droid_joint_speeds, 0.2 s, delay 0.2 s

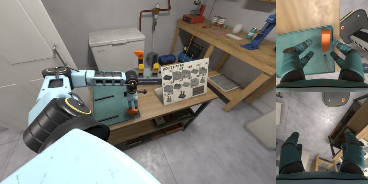R joints -11 131 25 120 -50 79 129, 381 -260 383, 0 0 -100, 0 100 0, 112, tips 19 -66 131, 19 66 131, -19 66 131, -19 -66 131. L joints 27 77 -46 118 -109 80 -93, 378 343 114, -1 0 -100, -64 -77 0, 49, tips 19 32 131, 19 -33 131, -19 -32 131, -19 32 131. Torso joints 775. Base. Head 42 48. Camera 111 53 673, 49 45 -74, 67 -74 0

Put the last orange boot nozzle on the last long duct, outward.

[0.00, 0.00, 0.00, 0.00, 0.00, 0.00, 0.00, 0.00, 0.000, 0.000, 0.000, 0.000, 0.000, 0.000, 0.000, 0.000, 0.000, 0.000, 0.000, 0.000, 0.00, 0.00, 0.00, 0.00, 0.00, 0.00, 0.00, 0.56, 0.000, 0.000, 0.000, 0.000, 0.000, 0.000, 0.000, 0.000, 0.000, 0.000, 0.000, 0.000, 0.000, 0.000, 0.000, 0.00, 0.00, 0.00]
